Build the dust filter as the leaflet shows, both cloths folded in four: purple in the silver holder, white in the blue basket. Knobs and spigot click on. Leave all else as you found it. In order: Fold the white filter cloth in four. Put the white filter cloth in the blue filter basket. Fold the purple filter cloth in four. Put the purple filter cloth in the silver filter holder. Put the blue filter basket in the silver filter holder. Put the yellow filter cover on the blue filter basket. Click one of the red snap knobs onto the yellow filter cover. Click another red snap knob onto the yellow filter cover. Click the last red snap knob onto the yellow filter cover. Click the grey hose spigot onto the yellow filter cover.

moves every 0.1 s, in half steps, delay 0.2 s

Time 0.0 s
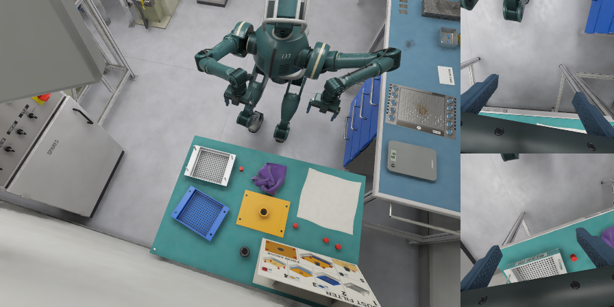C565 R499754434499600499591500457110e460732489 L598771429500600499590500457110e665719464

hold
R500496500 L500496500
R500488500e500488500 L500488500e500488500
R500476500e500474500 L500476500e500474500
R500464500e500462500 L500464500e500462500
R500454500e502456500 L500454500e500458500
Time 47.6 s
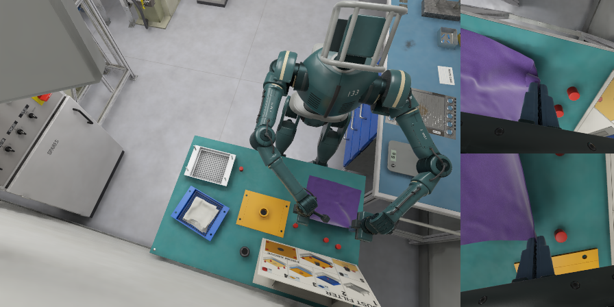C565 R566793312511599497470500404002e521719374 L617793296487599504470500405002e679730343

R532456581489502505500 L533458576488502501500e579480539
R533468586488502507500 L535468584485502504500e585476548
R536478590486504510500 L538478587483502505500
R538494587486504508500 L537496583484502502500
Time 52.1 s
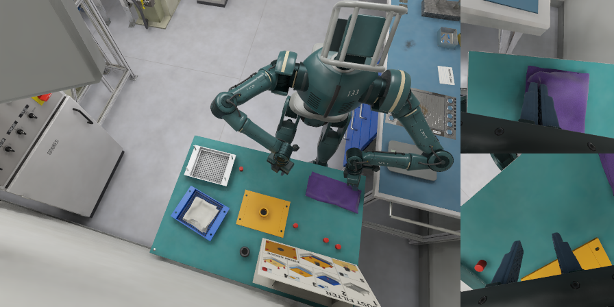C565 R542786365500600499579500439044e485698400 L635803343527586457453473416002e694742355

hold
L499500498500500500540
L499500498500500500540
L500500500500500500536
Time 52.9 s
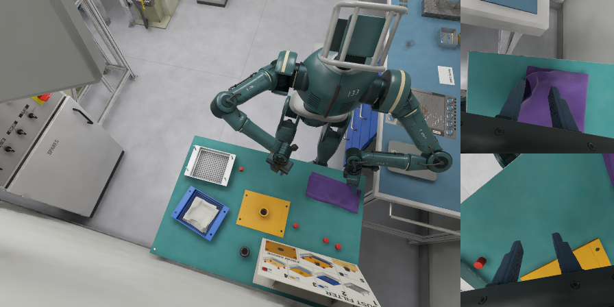C565 R541786365499600499580500439044e485697400 L635803343528586457453473416040e693742354

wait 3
L502498499503498503500
L503488503513496511500
L504476507528494519500
L500464508546492531500
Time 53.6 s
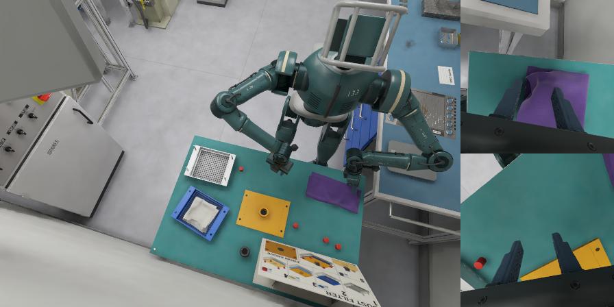C565 R541786365499600499580500439044e485697400 L635803343527587459454474415044e693742354

L491460505552486540500
L473464501543472538500
L453478504528456528500
L429496506512438515500e459518470
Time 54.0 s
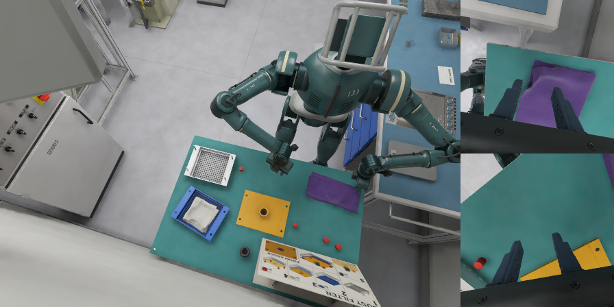C565 R541786365499600499580500440044e485697400 L635795344507599489466492406044e704733359

L413508509502426506500
L407512510498422501500
L406512511496420499500
L407512510496418499500
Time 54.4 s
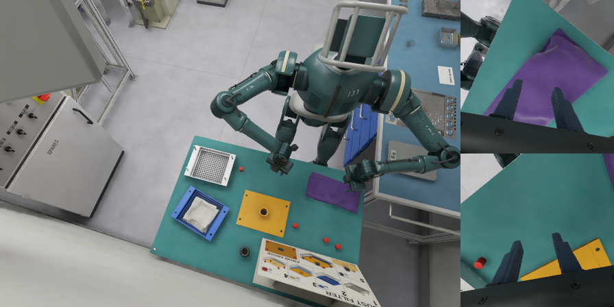C565 R541786365499600499580500439044e485697400 L620795346500600498511498401044e697736354

L407512510498418499500
L407510510498418499500
L412512511498420499500
L422514510498426499500
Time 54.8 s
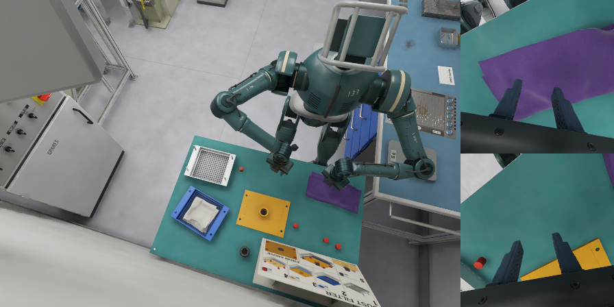C565 R541786365499600499580500439044e485697400 L600797348503600497564496423044e676746348

L436516509498440499500e431522504
L458528505498462499500
L480538501498484501500
L494546500500496500500
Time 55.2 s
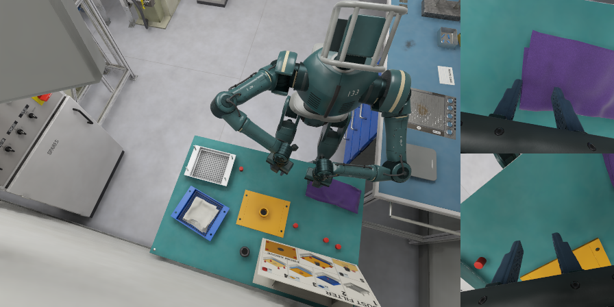C565 R541786365499600499580500439044e485697400 L585800350506600497592493462044e658753348

L498540501
L498524501
L500508500
hold
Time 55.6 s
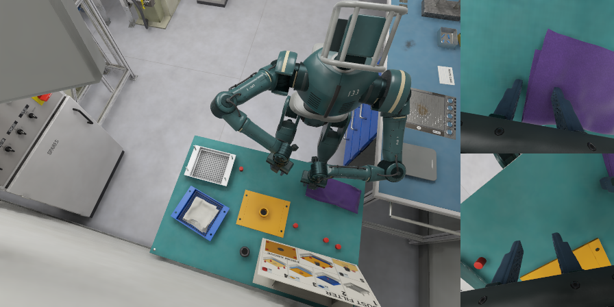C565 R541786365499600499580500440044e485697400 L584808350507600497594493465043e655756350

L500508500500500500500
L504508499500500500460
L513508494500500500460
L524506489499500498460
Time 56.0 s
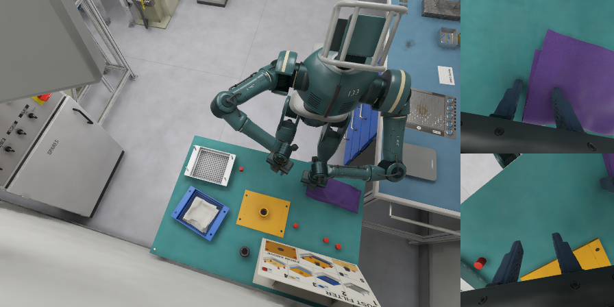C565 R541786365499600499580500439044e485697400 L584808350505600497594494465043e656756350

L530506488
L525506491
L515506496
hold
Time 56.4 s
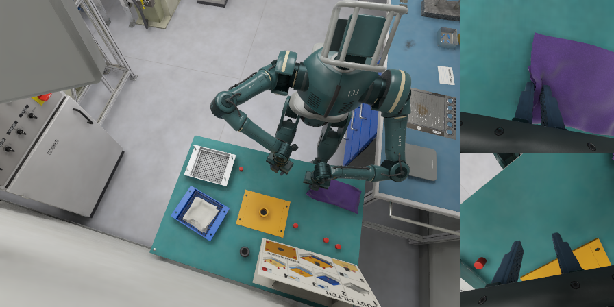C565 R541786365499600499580500439044e485697400 L587808349505600497594495465009e659756350

hold
L519482493502500499500
L530454488503500503500
L537428484502500508500
L545420482503500512500
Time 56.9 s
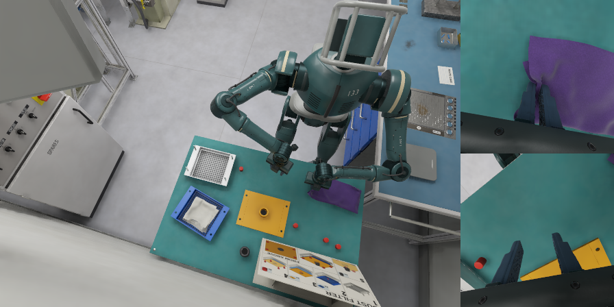C565 R541786365499600499580500439044e485697400 L589807348505600497594494465007e661755350

L558426476507500519500
L568442474511500526500e608462519
L575460472513500532500
L577478471513500534500
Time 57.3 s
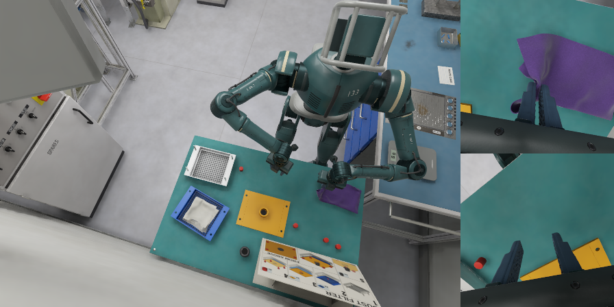C565 R541786365499600499580500439044e485697400 L598792344496600500594504465007e674749349

L573504472513500534500
L569524473513500534500
L564536475513500532500
L562540475510498530500
